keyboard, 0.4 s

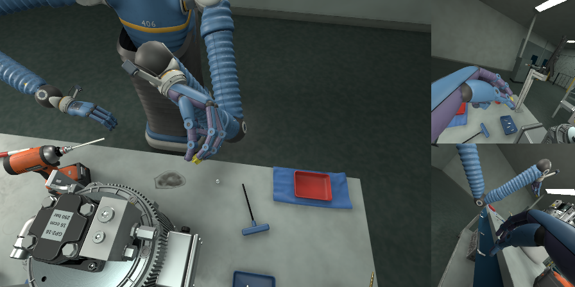R -418 795 505, 58 79 -21, 74 -61 -27, 30, tips 15 19 144, 23 64 142, 6 64 142, -11 65 137. L -35 418 199, 3 38 -92, -97 25 7, 14, tips 14 -26 144, 24 -53 141, 6 -58 142, -9 -32 64. Camera 837, 1 88 47, 100 -1 0

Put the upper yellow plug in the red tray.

R> x1 L> d53 f37 w18 i10 q2 l11 x4
